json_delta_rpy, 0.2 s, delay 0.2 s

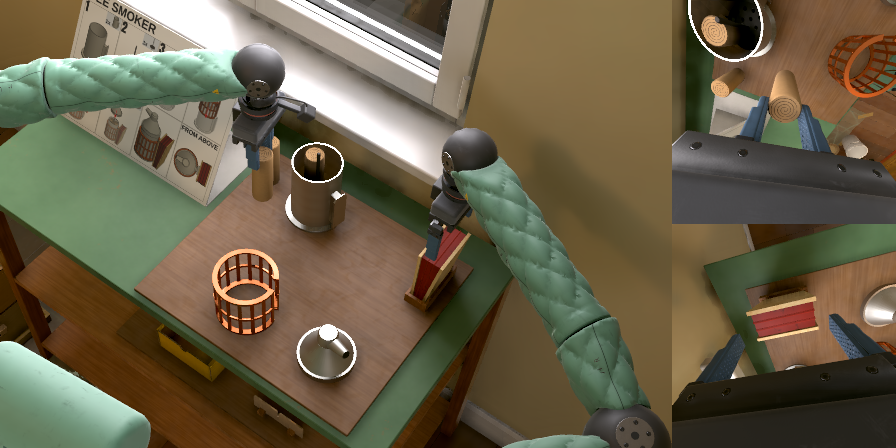R 776 -344 984, 0 0 -100, -96 27 0, 109. L 782 21 1026, 0 0 -100, -99 10 0, 38. Camera -221 -411 2320, 57 16 -81, 33 -94 5

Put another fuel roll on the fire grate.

{"left": {"position": {"x": 14.1, "y": -17.4, "z": 21.3}, "rotation": {"roll": 0.2, "pitch": -0.3, "yaw": 1.8}, "grip": 0.29}}
